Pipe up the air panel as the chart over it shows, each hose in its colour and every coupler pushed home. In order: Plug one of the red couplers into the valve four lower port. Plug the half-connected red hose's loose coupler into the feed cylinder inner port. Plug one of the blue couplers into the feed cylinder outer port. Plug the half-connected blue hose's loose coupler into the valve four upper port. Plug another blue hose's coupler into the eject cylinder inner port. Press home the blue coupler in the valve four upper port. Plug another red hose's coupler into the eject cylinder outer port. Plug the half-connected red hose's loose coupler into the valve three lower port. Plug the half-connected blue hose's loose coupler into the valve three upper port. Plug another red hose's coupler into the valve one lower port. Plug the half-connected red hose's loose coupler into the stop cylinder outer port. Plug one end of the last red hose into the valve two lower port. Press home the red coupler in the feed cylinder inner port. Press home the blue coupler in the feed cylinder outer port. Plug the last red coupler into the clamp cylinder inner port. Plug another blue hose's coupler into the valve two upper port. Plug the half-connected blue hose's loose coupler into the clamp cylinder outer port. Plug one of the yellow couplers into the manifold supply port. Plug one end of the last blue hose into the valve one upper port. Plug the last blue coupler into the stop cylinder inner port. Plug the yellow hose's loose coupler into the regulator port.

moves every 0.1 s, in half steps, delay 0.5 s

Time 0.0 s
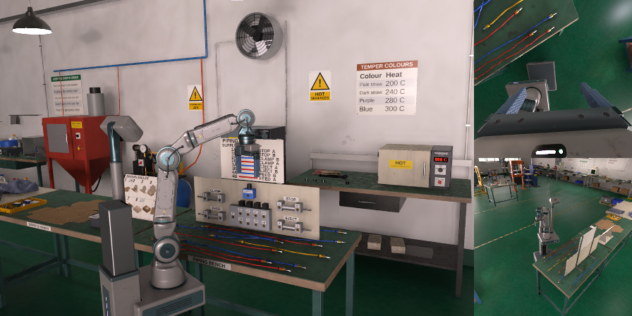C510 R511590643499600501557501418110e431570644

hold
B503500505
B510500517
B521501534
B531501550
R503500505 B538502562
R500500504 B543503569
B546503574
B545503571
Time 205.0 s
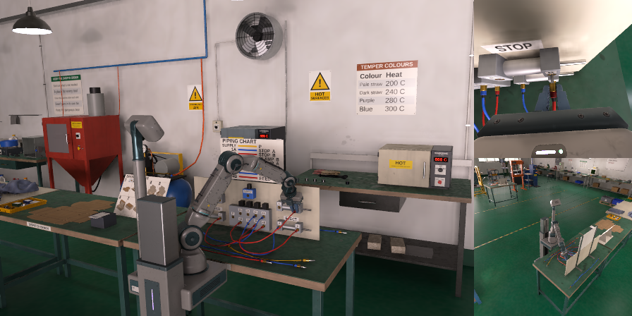C510 R578668762524587543586501449014e493585695

hold
R505500509
hold
R505500509502500499514
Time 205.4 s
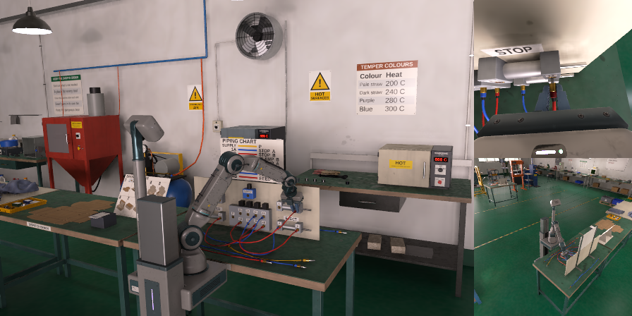C510 R579668764524587542586501449014e494586696

R503500503502500499510
R497502497
hold
R499498496
hold
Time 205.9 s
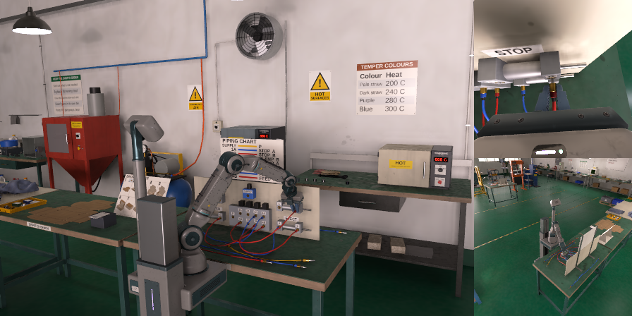C510 R579667764524587542586501449015e494586697

hold
hold
hold
hold
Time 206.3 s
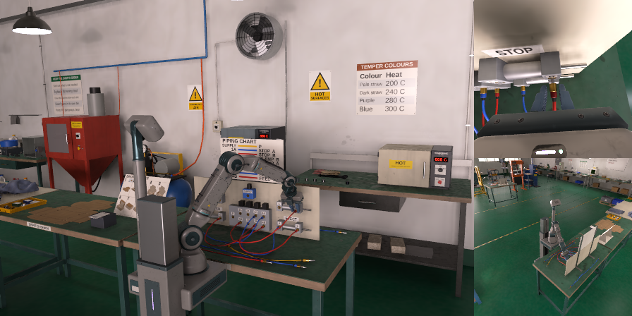C510 R579667764525587543586501449024e494586696

R490500488500500500503
R481502471502498499494
R477502464
R480504470501500502490
R484502482
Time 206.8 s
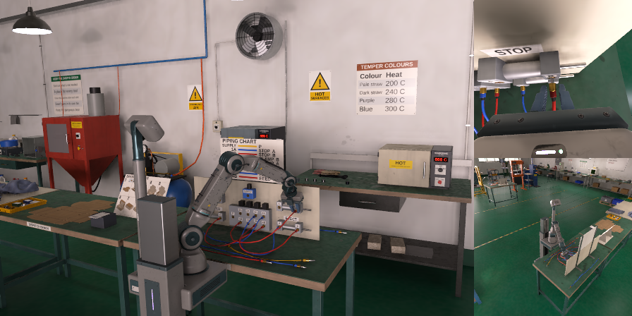C510 R579668764525587543586501449024e494586696

R491502486
hold
R500500500
R502500506
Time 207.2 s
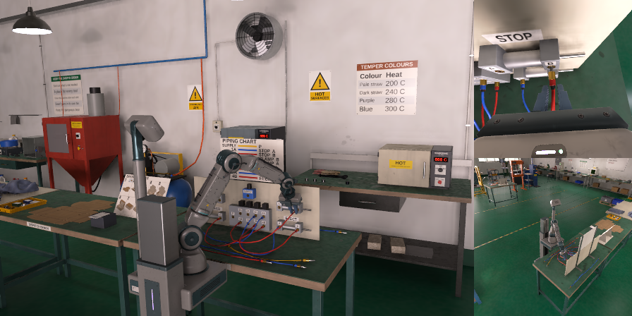C510 R575668758525586544586501450010e491584693

R503500510
R505500512
R508500512
R511500517
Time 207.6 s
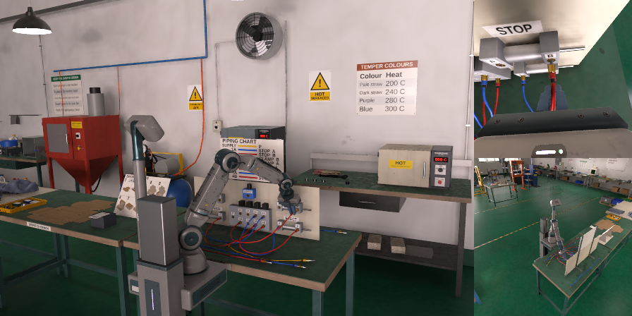C510 R574668756524587544586501449009e489582691

R514500520
R511502517
R510500518502500499497
R511502522
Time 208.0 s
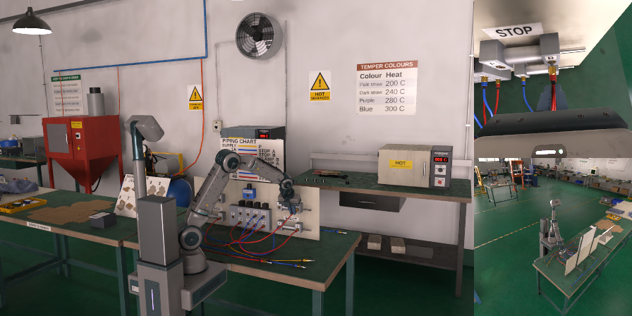C510 R574668757524587543586502449009e490583692

R512502524
R511502519
R509502516
R509502516
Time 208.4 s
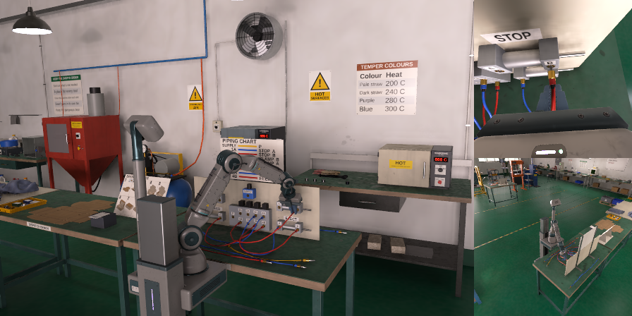C510 R576668759524587543586502449010e492584693

hold
hold
R505502509
R500504503
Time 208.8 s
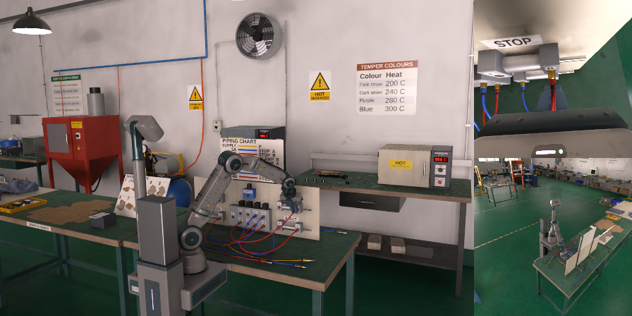C510 R577668761524587543586502449009e493585694

R496504495
R492504491
R494504490
hold
hold
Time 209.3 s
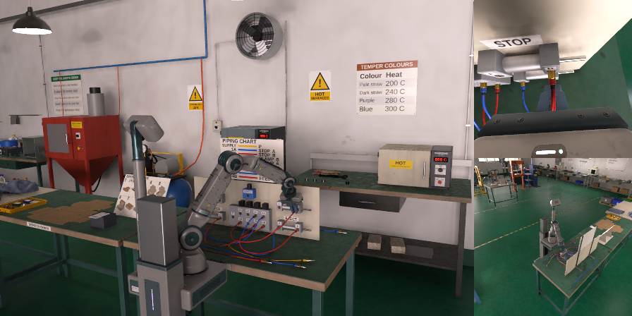C510 R577668761524587543586502449009e493585695

hold
hold
hold
hold
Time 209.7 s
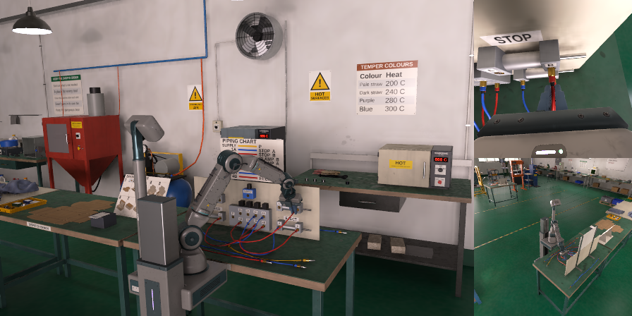C510 R576669760524586544586501449008e492584693

hold
hold
hold
hold
hold
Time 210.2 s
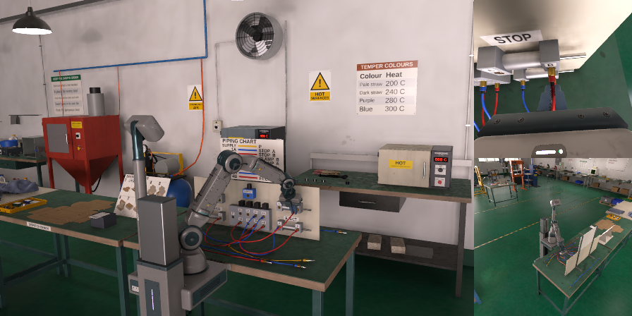C510 R576669760524586544586501449007e492584693

hold
R499500498
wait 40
R497500497
R495500494
R495498494
R496498495
hold
hold
R497496497499498498520
R499496498
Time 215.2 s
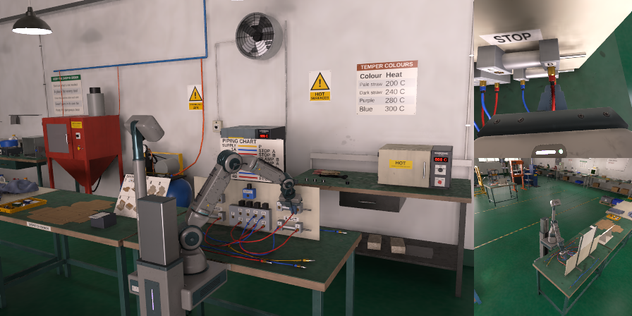C510 R576669759524586544586501449007e492584693

R502496499500500500500
R501500502
hold
hold
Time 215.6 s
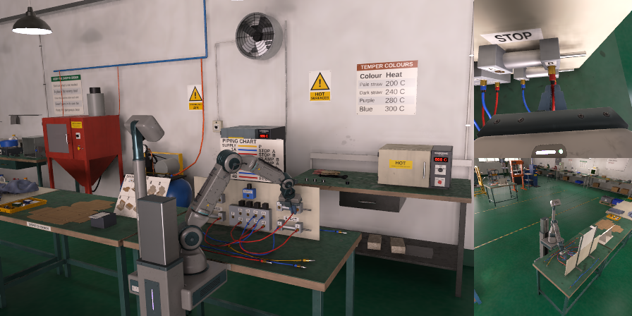C510 R576669759524586544586501449008e491584693

hold
hold
R496490495
R494476490500502500500
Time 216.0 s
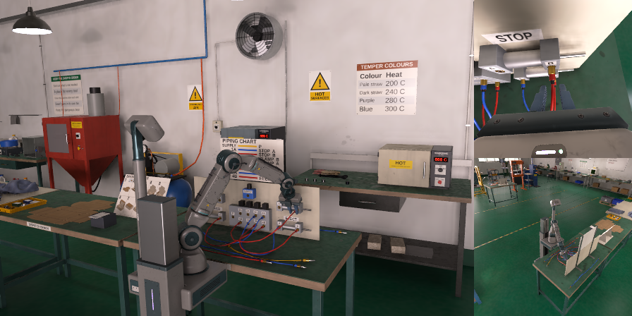C510 R575668759524586544586501450026e491584692

R488456479500508500500
R481446469500514500500
R474448457500524500500
R470456446498532501500
R466468445498534501500
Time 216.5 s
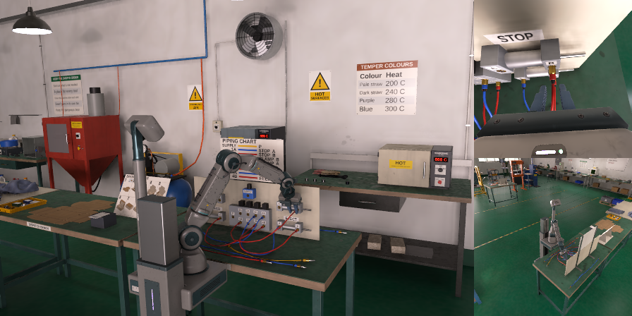C510 R575667759525586544586501450026e491583692

R465480443500536500500
R465490443500536500500
R463494444500536500500
R465498449498536501500
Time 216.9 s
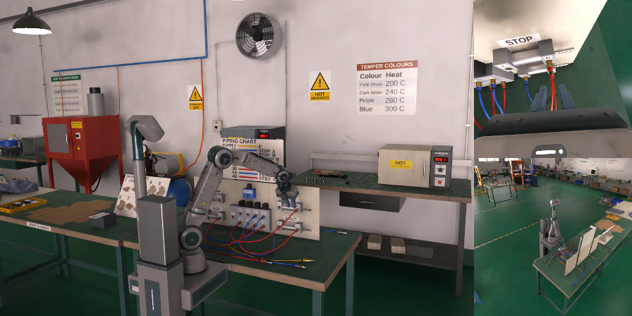C510 R571657751530586540579501438026e481578690

R466502448498536501503
R469506448500536500500
R470508449500536500495
R470510452500536500500
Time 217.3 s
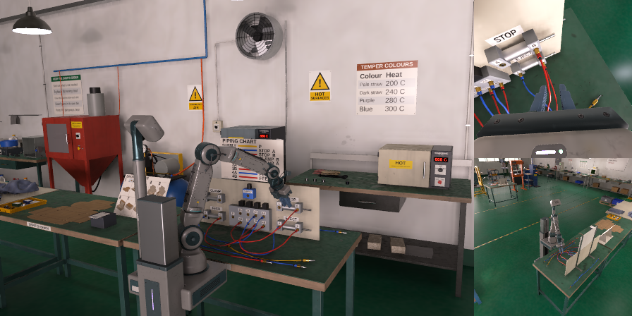C510 R563653739539586531561501420026e467573686

R470514452498536501500
R468516453498536501500
R468518453500536500500
R467522455500536500500
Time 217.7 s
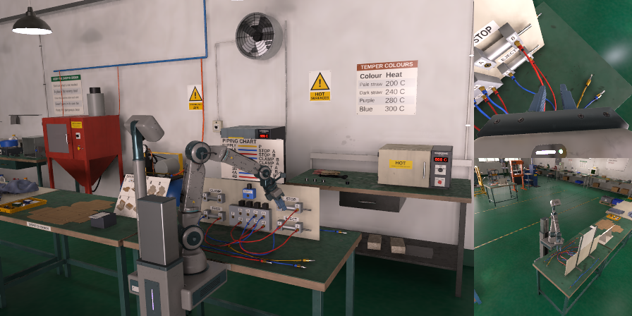C510 R556653729546586520538501407029e457570683

R467526455500536500500
R469530458498536501500
R468532462498536501500
R466534463500538500500
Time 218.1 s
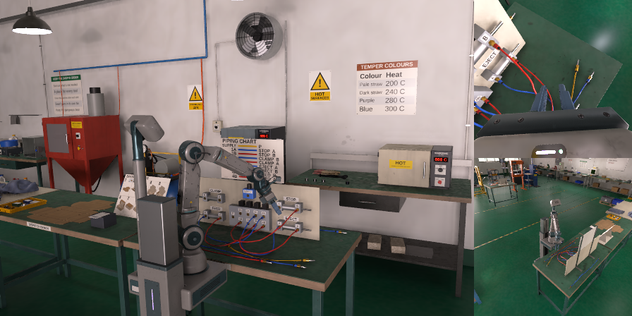C510 R550656719549587507513501401024e450569680

R462536464500538500500
R462544464500536500500
R463554463500534500500
R465568462501532502500
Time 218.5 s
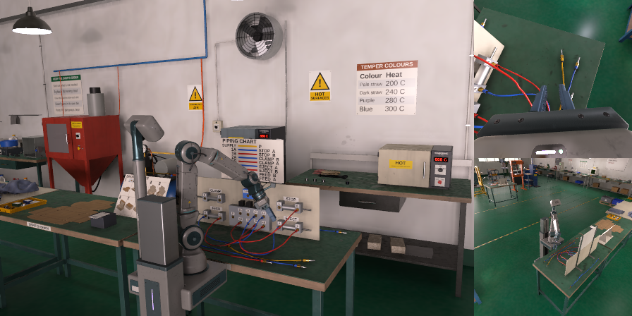C510 R543662710550587494487501401024e446569678

R466582466501528502500
R472596479498520501500
R479600494500510500500
R487590500500504500500
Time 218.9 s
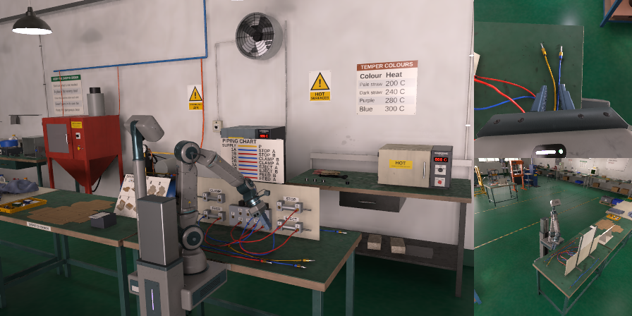C510 R535670702547586482462501408024e445569678

R492572499
R497550503
R500530503
R501514502
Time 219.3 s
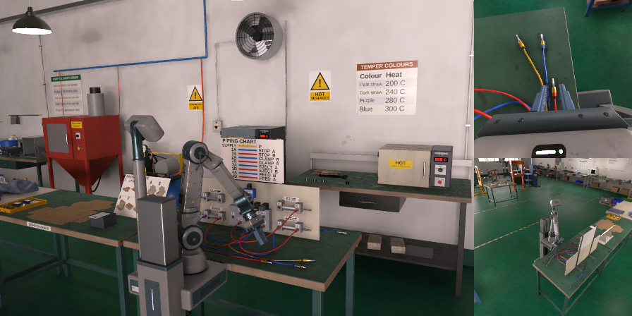C510 R529688697542587474446501416024e454570682

R500504500
hold
hold
R504510499500502500500
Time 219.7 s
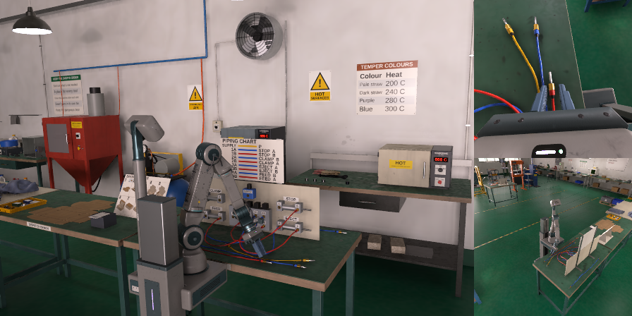C510 R528702697542587473445501416024e468573690

R507522496
R507528496
R503526497
R500516500
R500506500
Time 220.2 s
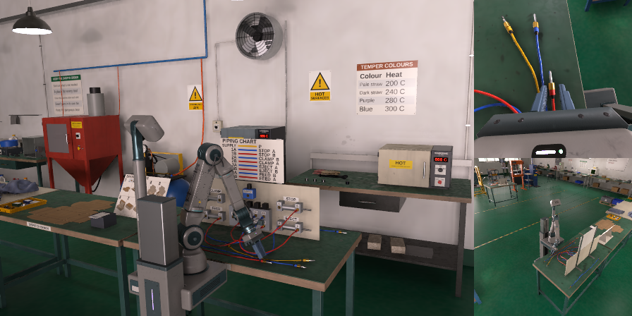C510 R528703697542587473445501416024e470574691

R500506500501500502476
hold
hold
hold
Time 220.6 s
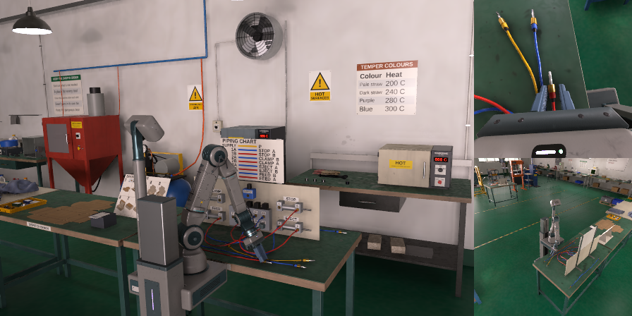C510 R529708697542587473445501417024e476577694

hold
R500504497498500501500
hold
hold
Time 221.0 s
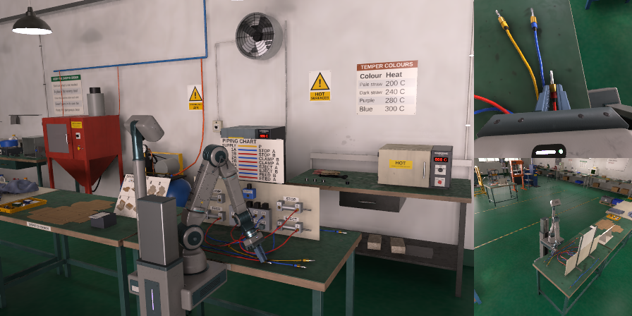C510 R529708697542587474445502417014e476577694

R502492499
R503476497
R501454502
R498434504500496500500
R495416510501492502500
R493406514500490503500
R489404525501486504500
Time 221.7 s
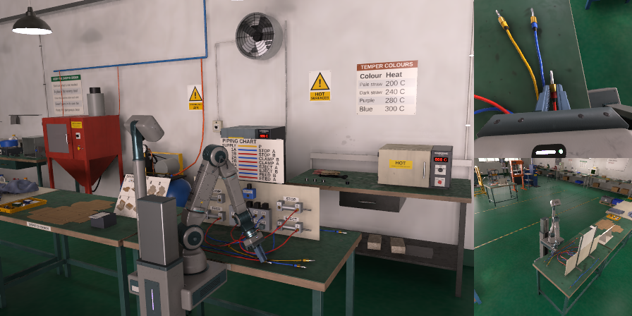C510 R529708697542587474445501417014e475576694

R487410534502480506500
R482420547502472509500
R480434556502466509500
R478448561502464509500
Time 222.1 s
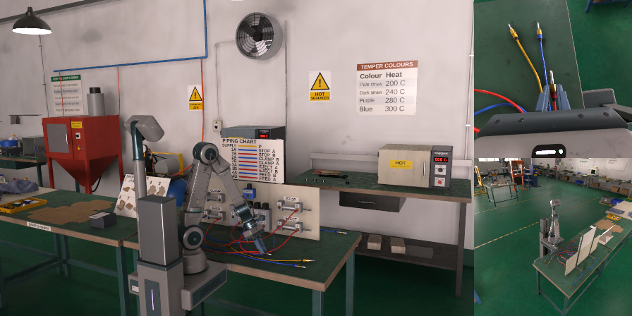C510 R529695697542587475447501415014e462572687

R475460560502464509500
R473470564502464506500
R473478567503462503500
R470488567503462503500
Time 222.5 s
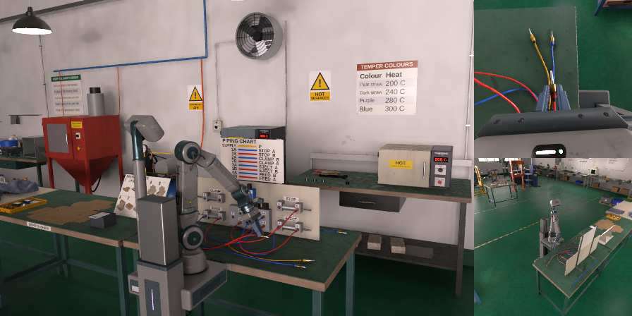C510 R526676704542589482459500409014e444569678

R471496564503462503500
R471502564501462502500
R471508564500464500500
R472510566502464499500
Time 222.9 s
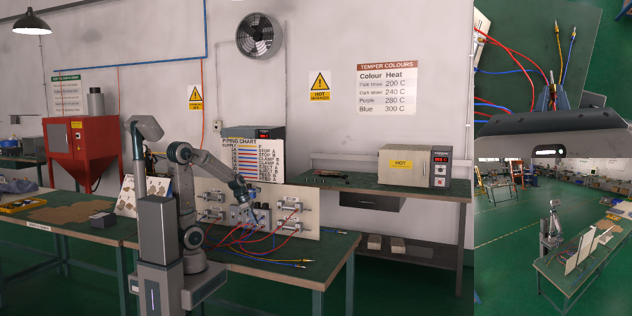C510 R521667717540591494484500401014e438569674

R473510567502462499500
R470510570502462499500
R467512570503462497500
R469516571503464497500
